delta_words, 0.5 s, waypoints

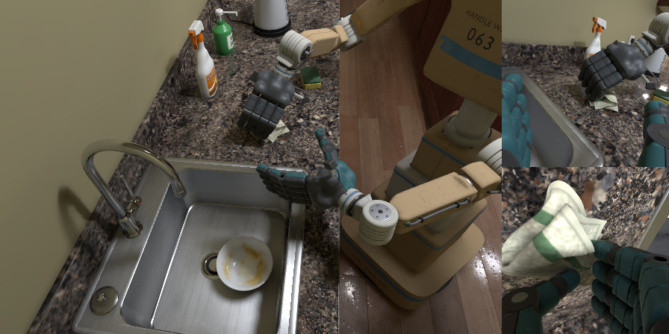R -45 735 791, -50 82 -30, -9 -39 -92, 15, tips 0 -21 179, 43 20 183, 14 20 183, -14 20 183, -43 20 183. L 66 659 569, -57 11 81, 78 -23 58, 156, tips 0 97 180, 43 -93 183, 14 -93 183, -14 -93 183, -43 -93 183. Camera 1650, -6 77 64, 100 8 0

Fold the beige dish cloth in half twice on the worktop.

R right 2 away 2 tipnear 4 cw 1 tipleft 1 close 15t500507499i500494499m500494499r500494499l500494499 L near 1 tipaway 0
